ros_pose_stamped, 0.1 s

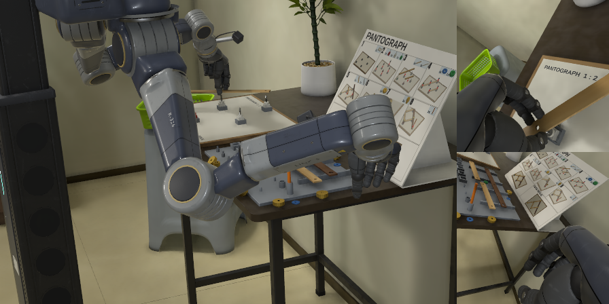R 354 -472 129, 6 30 -95, 70 66 26, 20, tips 15 30 124, 21 64 126, 4 64 125, -12 65 122, -28 67 109. L 539 479 76, 0 0 -100, -67 -74 0, 14, tips 16 -32 124, 25 -60 125, 7 -61 125, -10 -43 56, -22 -42 51. Base. Camera -366 -1489 629, 40 86 -33, 90 -44 -6
right_pose: {position: {x: 0.3542, y: -0.4717, z: 0.1289}, orientation: {x: -0.381, y: -0.911, z: -0.154, w: 0.030}}
right_gripper: {position: 0.0195}
right_thumb: {thumb_x: 0.0150, thumb_y: 0.0296, thumb_z: 0.1243}
right_index: {index_x: 0.0210, index_y: 0.0641, index_z: 0.1255}
right_middle: {middle_x: 0.0040, middle_y: 0.0643, middle_z: 0.1255}
right_ring: {ring_x: -0.0125, ring_y: 0.0648, ring_z: 0.1218}
right_little: {little_x: -0.0277, little_y: 0.0673, little_z: 0.1089}
left_pose: {position: {x: 0.5392, y: 0.4789, z: 0.0763}, orientation: {x: 0.933, y: -0.361, z: -0.001, w: 0.002}}
left_gripper: {position: 0.0142}
left_thumb: {thumb_x: 0.0158, thumb_y: -0.0315, thumb_z: 0.1241}
left_index: {index_x: 0.0248, index_y: -0.0605, index_z: 0.1254}
left_middle: {middle_x: 0.0066, middle_y: -0.0609, middle_z: 0.1254}
left_ring: {ring_x: -0.0100, ring_y: -0.0429, ring_z: 0.0560}
left_little: {little_x: -0.0222, little_y: -0.0420, little_z: 0.0512}
base: {forward: 0.0000, left: 0.0000, turn_left: 0.000}

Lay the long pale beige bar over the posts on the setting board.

right_pose: {position: {x: 0.3542, y: -0.4719, z: 0.1288}, orientation: {x: -0.381, y: -0.911, z: -0.154, w: 0.030}}
right_thumb: {thumb_x: 0.0150, thumb_y: 0.0288, thumb_z: 0.1239}
right_index: {index_x: 0.0210, index_y: 0.0638, index_z: 0.1253}
right_middle: {middle_x: 0.0041, middle_y: 0.0650, middle_z: 0.1251}
right_ring: {ring_x: -0.0125, ring_y: 0.0653, ring_z: 0.1218}
right_little: {little_x: -0.0276, little_y: 0.0674, little_z: 0.1089}
left_pose: {position: {x: 0.5390, y: 0.4793, z: 0.0717}, orientation: {x: 0.933, y: -0.361, z: -0.007, w: -0.006}}
left_gripper: {position: 0.0000}
left_thumb: {thumb_x: 0.0185, thumb_y: -0.0583, thumb_z: 0.1139}
left_index: {index_x: 0.0219, index_y: -0.0466, index_z: 0.1203}
left_middle: {middle_x: 0.0058, middle_y: -0.0494, middle_z: 0.1199}
left_ring: {ring_x: -0.0103, ring_y: -0.0423, ring_z: 0.0560}
left_little: {little_x: -0.0218, little_y: -0.0421, little_z: 0.0513}
